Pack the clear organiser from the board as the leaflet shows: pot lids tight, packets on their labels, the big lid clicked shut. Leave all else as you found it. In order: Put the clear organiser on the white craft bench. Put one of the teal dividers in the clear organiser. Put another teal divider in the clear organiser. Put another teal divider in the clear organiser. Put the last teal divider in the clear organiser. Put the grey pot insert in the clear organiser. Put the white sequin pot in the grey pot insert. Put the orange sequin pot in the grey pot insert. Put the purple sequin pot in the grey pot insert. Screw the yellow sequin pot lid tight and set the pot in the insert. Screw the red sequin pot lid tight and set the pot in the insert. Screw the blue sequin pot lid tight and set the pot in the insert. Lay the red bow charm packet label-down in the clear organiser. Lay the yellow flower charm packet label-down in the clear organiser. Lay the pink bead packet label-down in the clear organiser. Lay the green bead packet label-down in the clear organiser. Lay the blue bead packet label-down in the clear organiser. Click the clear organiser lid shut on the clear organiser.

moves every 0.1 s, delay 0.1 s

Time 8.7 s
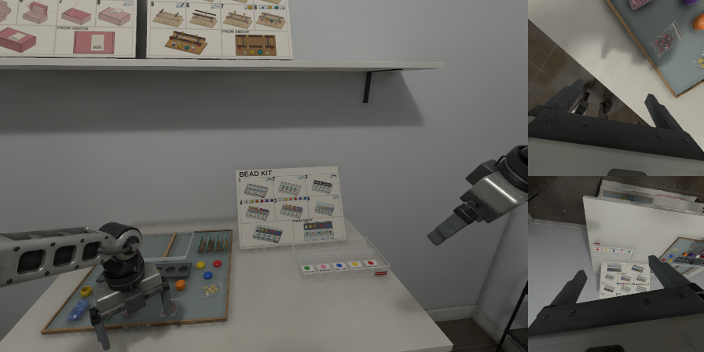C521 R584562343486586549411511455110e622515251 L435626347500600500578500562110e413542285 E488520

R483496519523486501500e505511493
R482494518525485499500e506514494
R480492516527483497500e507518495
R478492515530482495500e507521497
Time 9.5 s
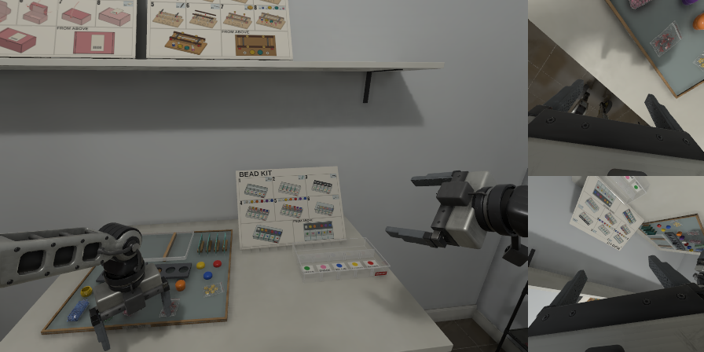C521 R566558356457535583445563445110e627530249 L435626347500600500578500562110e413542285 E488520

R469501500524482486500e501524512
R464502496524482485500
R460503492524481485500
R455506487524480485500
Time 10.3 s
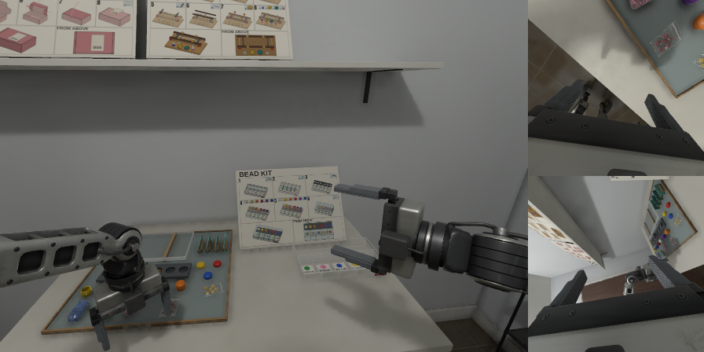C521 R531561348420508560506600495110e625547262 L435626347500600500578500562110e413542285 E488520

R454521464524475483500
R459523462524475483500
R464526461524474483500
R469529461523474483500
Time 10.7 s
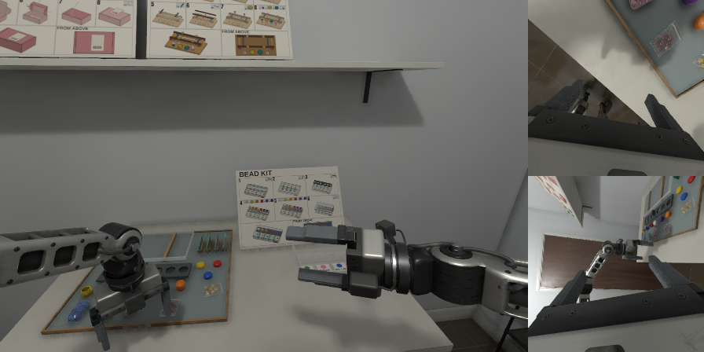C521 R513569334407512534524592531110e620551271 L435626347500600500578500562110e413542285 E488520

R475532463523475483500
R481534465522475483500
R488534468521476483500
R494535473521477483500e488494517
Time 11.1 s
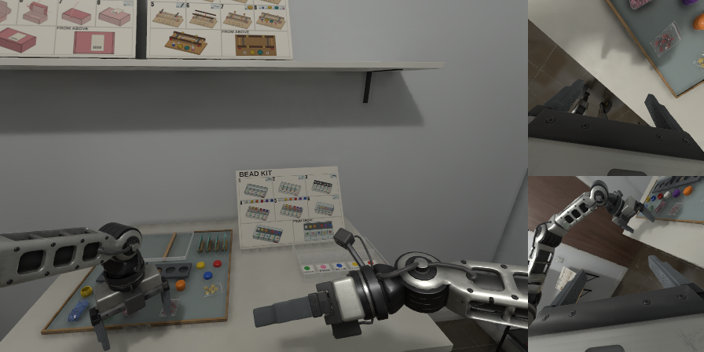C521 R501585316406533501524564573110e615552280 L435626347500600500578500562110e413542285 E488520

R498534477520478484500e488490517
R503533481519479485500
R506531486517480485500
R509529490516482485500
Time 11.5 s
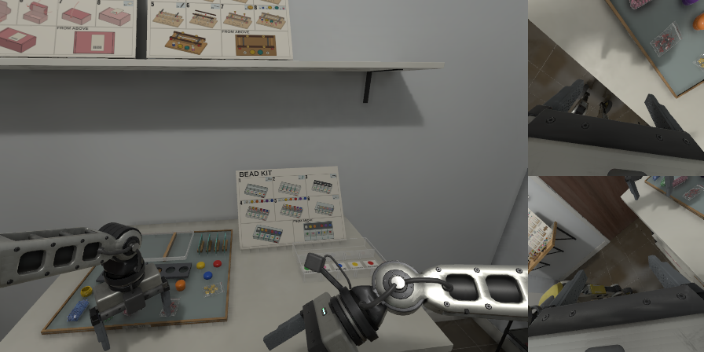C521 R501599307419557486508535593110e610549287 L435626347500600500578500562110e413542285 E488520

R511526494515484486500e490491511
R512523496514485488500e490490510
R512520499513486489500e491491509
R512517501511488490500e493492507
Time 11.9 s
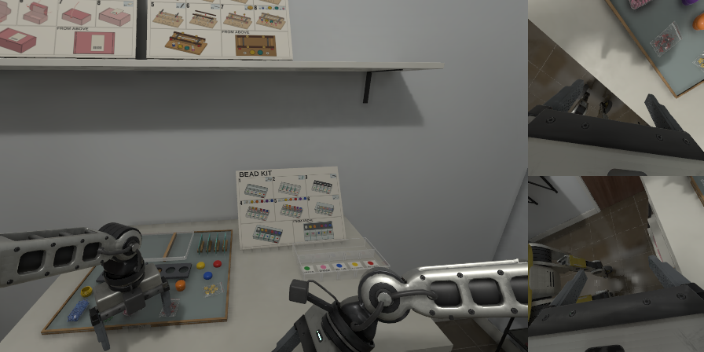C521 R506610304436575483490514598110e606546291 L435626347500600500578500562110e413542285 E488520

R510513502509490491500
R509511503508492493500
R508509503507494494500
R506506502505496495500
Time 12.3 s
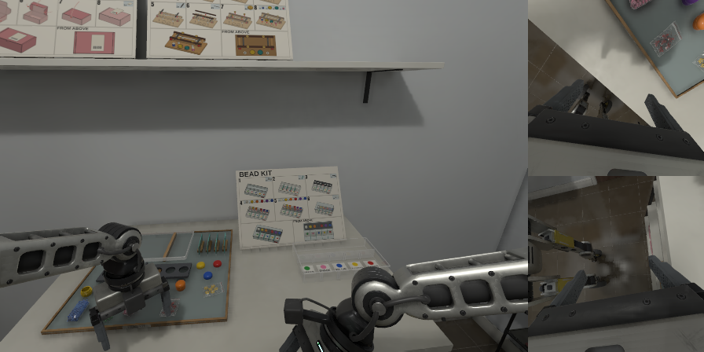C521 R510616305448584485477503597110e603543294 L435626347500600500578500562110e413542285 E488520

R504504501503497497500
hold
hold
hold
B502500497
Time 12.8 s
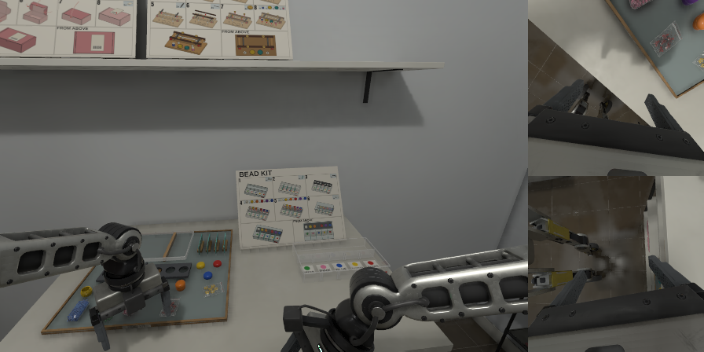C521 R512617306452587487473500596110e602543295 L435626347500600500578500562110e413542285 E488520

B509500488
B520500475
L501501502 B531499461
R501501502 B541498449
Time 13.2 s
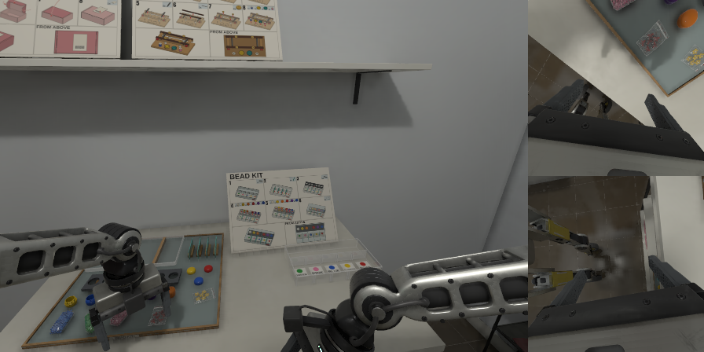C520 R512617306452587487473500596110e603543295 L435626347500600500578500562110e413542286 E488520

B549497439
L501500501 B554497432
B558496428
B559496426
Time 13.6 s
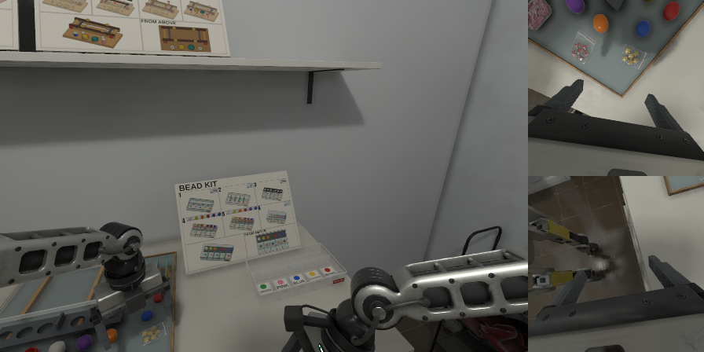C521 R512617306452587487473500596110e601543294 L436626347500600500578500562110e413542279 E488520

L501500500 B558496427
B554496431
B549497438
B541498447
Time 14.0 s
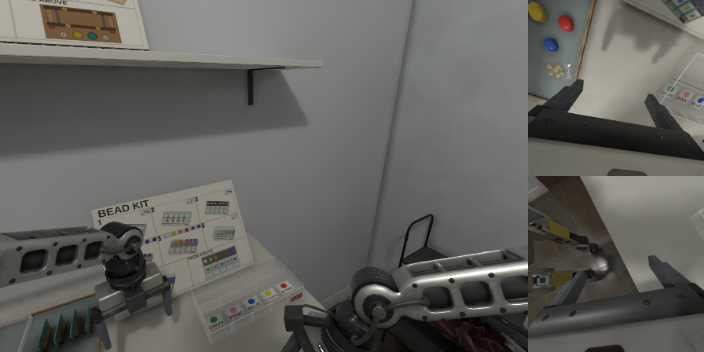C521 R512617306452586487473500596110e601543294 L436626347500600500578500562110e413542280 E488520

L499500499 B533499458
B522499471
L499499499 B511499485
R499499499 L498499498
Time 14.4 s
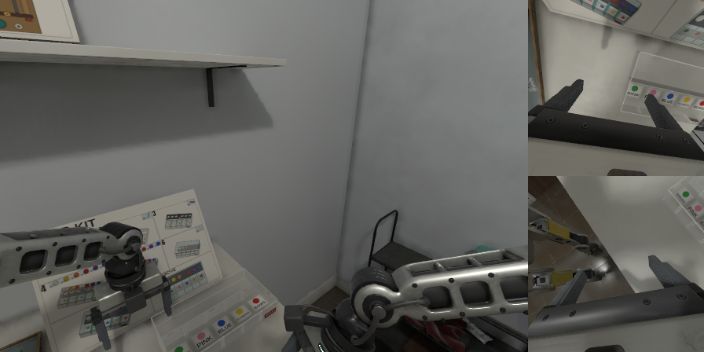C521 R512617306452586486473500596110e602543294 L436626347500600499578501562110e413542283 E488520

hold
hold
hold
hold
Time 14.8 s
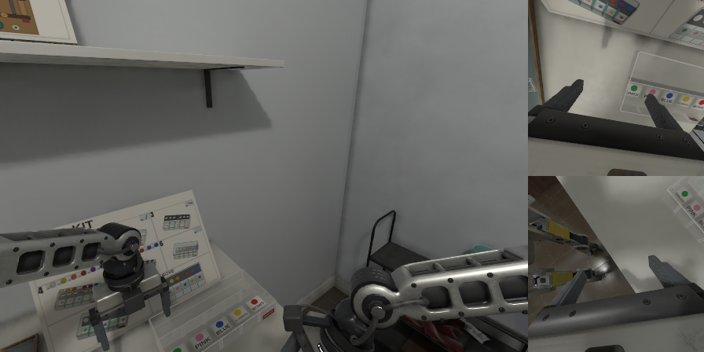C521 R512617306452586487473500596110e603543295 L435626347500600500578500562110e413542285 E488520

hold
hold
E509505
E531516
E563533
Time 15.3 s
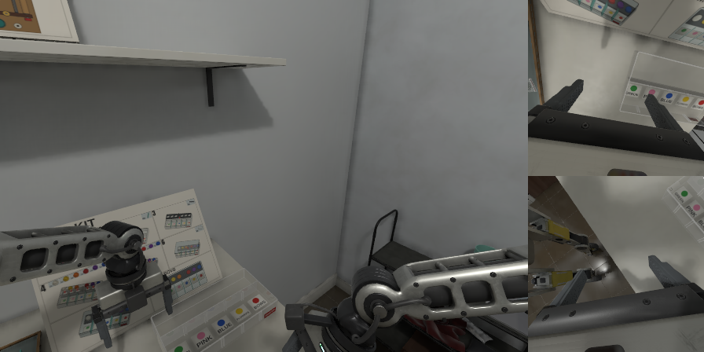C521 R513617306451586487475500597110e604542293 L437626348500600500579500561110e414541286 E490521

E596550
E623565
E638573
E641574
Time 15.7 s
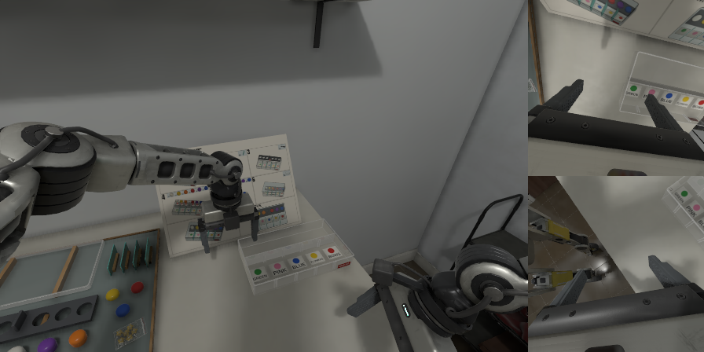C534 R544612294450586508515500599110e622537247 L491620364500600500597500524110e446536316 E513533

E631569
E609557
E576540
hold
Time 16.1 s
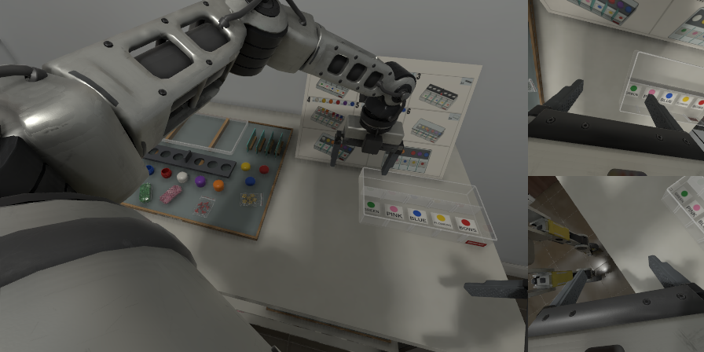C550 R573605264461586532564500577110e616530183 L564614351500600500596500471110e500529333 E544550

hold
hold
hold
hold
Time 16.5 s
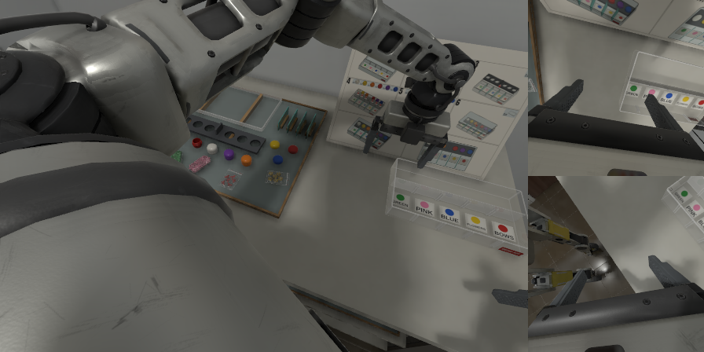C553 R576604258465586536571500570110e611529173 L575613345500600500592500462110e510528334 E550553

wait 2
L506509494500501500460
L512517488500502500460
L513521486500503500460
L511518490500502500460
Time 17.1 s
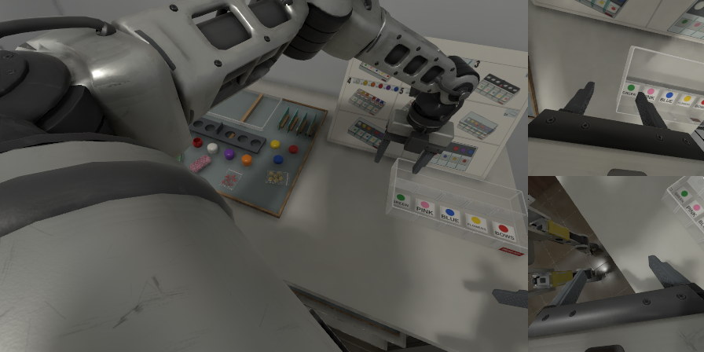C553 R576604258465586536571500570110e611529173 L579617341500600500592500460065e513531331 E550553

L506511494500501500460
L502504498500500500485
hold
hold
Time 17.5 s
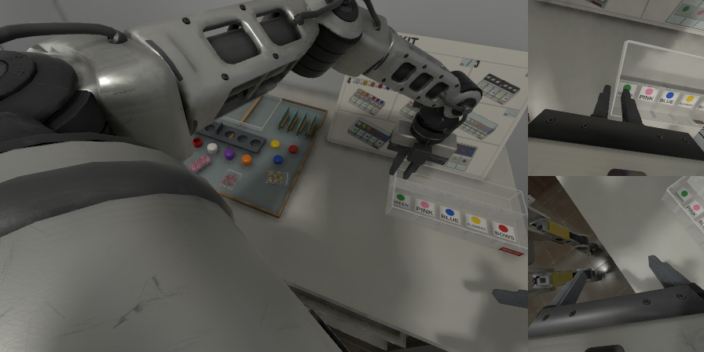C553 R576604258465586536571500570110e611529173 L581621339500600500591500459020e517535328 E550553

L500508496500498500500
L500516494500496499500
L499521495500497500500
L500521498
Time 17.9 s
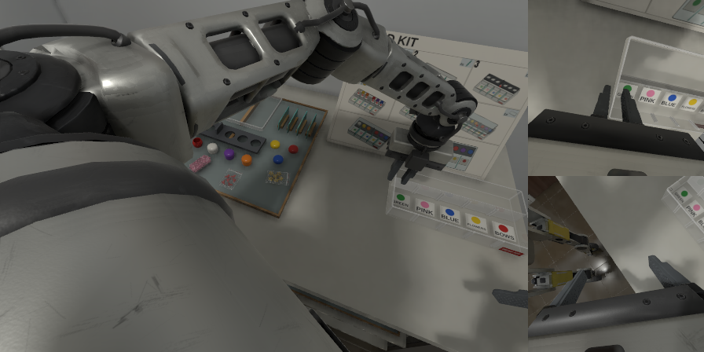C553 R576604258465586536571500570110e611529173 L581626338500600500593500462020e517537328 E550553

L500518499
L500512500
L500506500
hold
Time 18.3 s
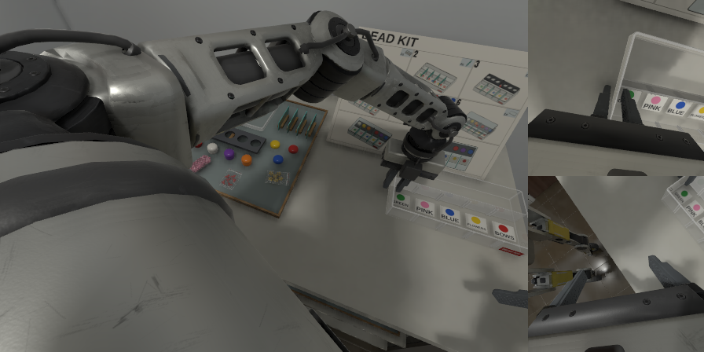C553 R576604258465586536571500570110e611529173 L581632337500600500593500462020e519543325 E550553

hold
hold
L500500501500500500480
hold
hold
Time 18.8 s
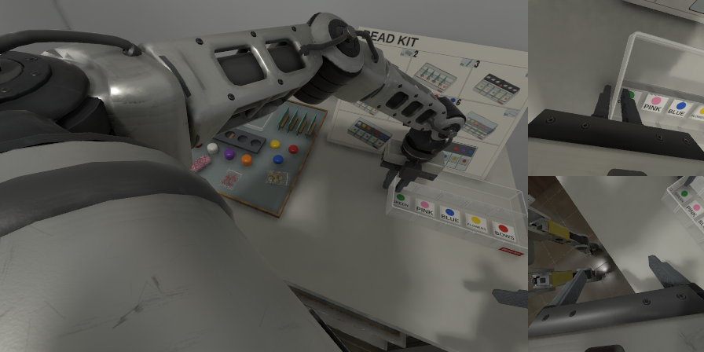C553 R576604258465586536571500570110e611529173 L581633337500600500593500462005e519543325 E550553

hold
L500496499
L500487499
L501478500
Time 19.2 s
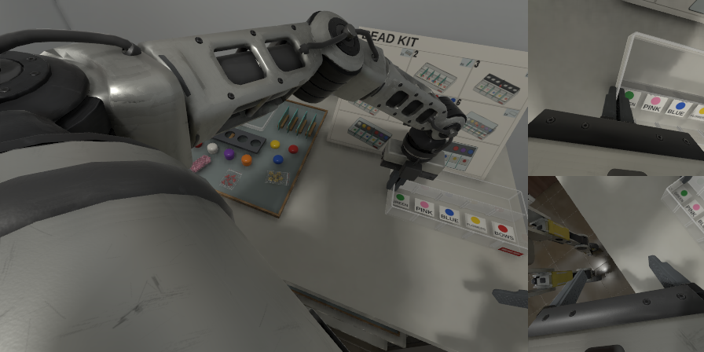C553 R576604258465586536571500570110e611529173 L580632337499600500593501462002e518543325 E550553

L501474501
L496473500
L487473500
L475479500
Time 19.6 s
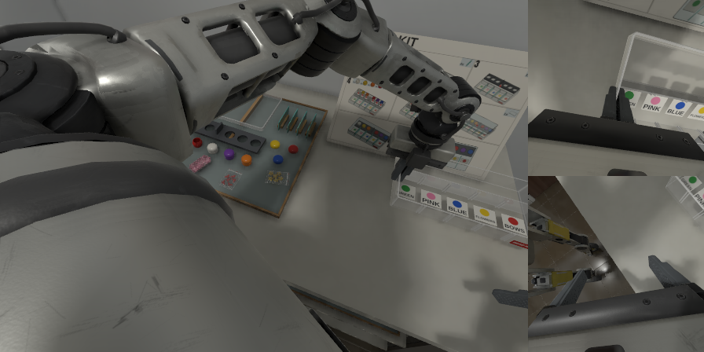C553 R576604258465586536571500570110e611529173 L579621337499600500593501462002e516535328 E550553

L462490501
L454498501e459486525
L452500500e455491523
L452499499e454496520
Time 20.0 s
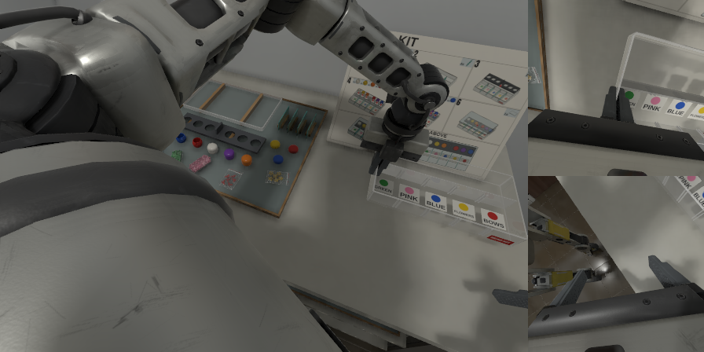C553 R576604258465586536571500570110e611529173 L562617338499600501593501462002e503526338 E550553

L453499500e452500517
L453500500499501499500e453500513
L453499500e451503510
L452499500e448505507
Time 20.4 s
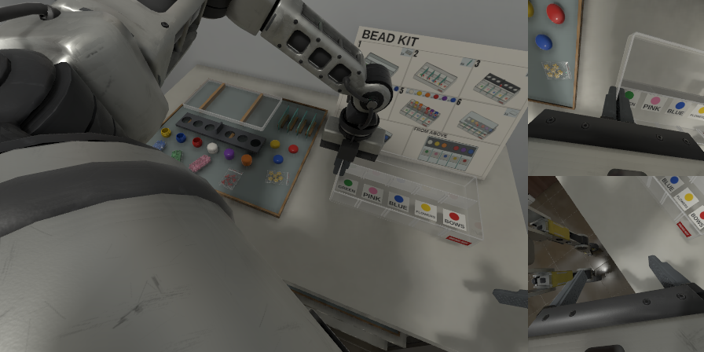C553 R576604258465586536571500570110e611529173 L541617338499600500592501461002e483524346 E550553

L452500501e448507503
L452500501e447508499
L452500500
L453499500e447506491
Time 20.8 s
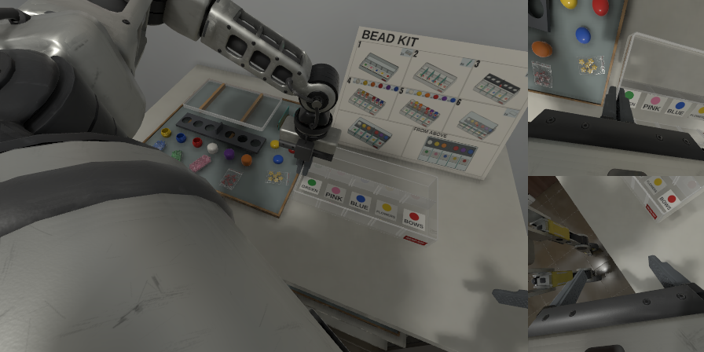C553 R576604258465586536571500570110e611529173 L520617338499600500592501461002e461528347 E550553

L453500500500501499500e446508485
L452500501
L453499501
L453499500
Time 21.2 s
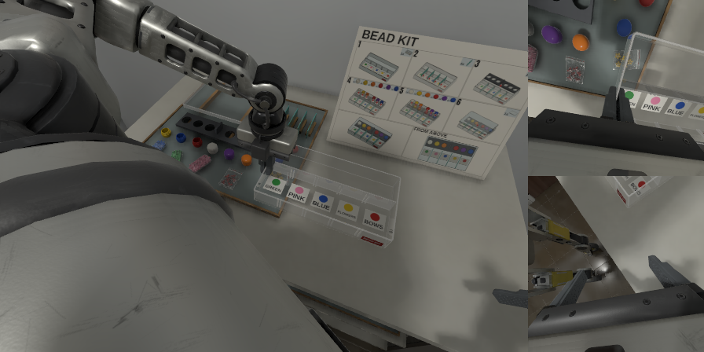C553 R576604258465586536571500570110e611529173 L500617339499600501592501460002e438530342 E550553

L453499500
L458500500
L468500500
L480500500
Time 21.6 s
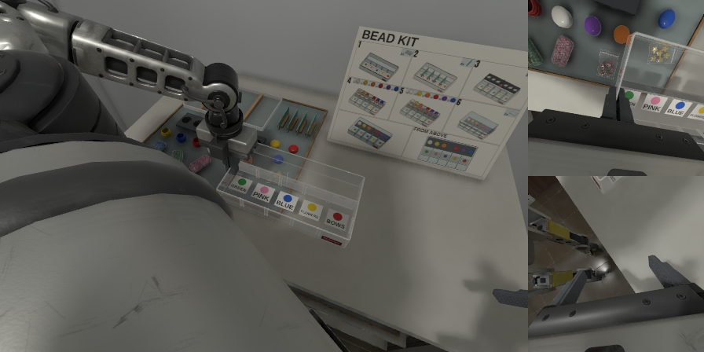C553 R577604258465586536571500570110e611529173 L481617339499600501592501460002e418532329 E550553

L492499500
hold
hold
L501499499499500498500 B500500501
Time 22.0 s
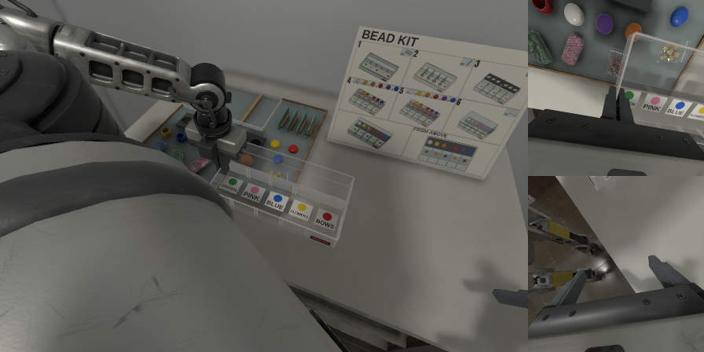C553 R576604258465586536571500570110e611529173 L477617339499600501592501460002e413532325 E550553

B500500510
B500500526
L499500500 B500500543
R499500501 B500500556
